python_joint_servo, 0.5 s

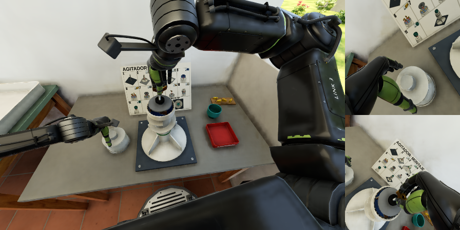R joints 113 31 -80 120 81 -96 83, 408 -51 344, 0 0 -100, 100 9 0, 11, tips 15 38 124, 22 61 125, 4 65 125, -13 58 121, -28 61 110. L joints 94 56 -111 126 42 -66 85, 451 197 102, 0 0 -100, -100 0 0, 96, tips 15 12 123, 21 -101 126, 4 -106 126, -13 -107 122, -27 -101 104. Torso joints 330. Camera 97 -18 582, 62 -16 -77, -25 -97 0
right.servo_j([1.964, 0.539, -1.390, 2.090, 1.408, -1.668, 1.449])
right.gripper.move(0.011)
right.move_thumb(0.015, 0.038, 0.124)
right.move_index(0.022, 0.061, 0.125)
right.move_middle(0.004, 0.065, 0.125)
right.move_ring(-0.013, 0.058, 0.121)
right.move_little(-0.028, 0.061, 0.110)
left.servo_j([1.637, 0.970, -1.942, 2.196, 0.737, -1.153, 1.481])
left.gripper.move(0.096)
left.move_thumb(0.015, 0.012, 0.123)
left.move_index(0.021, -0.101, 0.126)
left.move_middle(0.004, -0.106, 0.126)
left.move_ring(-0.013, -0.107, 0.122)
left.move_little(-0.027, -0.101, 0.104)
torso.move(0.330)

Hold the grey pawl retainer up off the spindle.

right.servo_j([1.890, 0.848, -1.404, 2.146, 1.356, -1.581, 1.222])
right.gripper.move(0.000)
right.move_thumb(0.016, 0.045, 0.121)
right.move_index(0.021, 0.057, 0.124)
right.move_middle(0.004, 0.062, 0.124)
right.move_ring(-0.012, 0.058, 0.121)
left.servo_j([1.838, 0.792, -1.814, 2.234, 1.030, -1.324, 1.499])
left.move_index(0.021, -0.105, 0.124)
left.move_ring(-0.012, -0.107, 0.122)
left.move_little(-0.028, -0.104, 0.103)
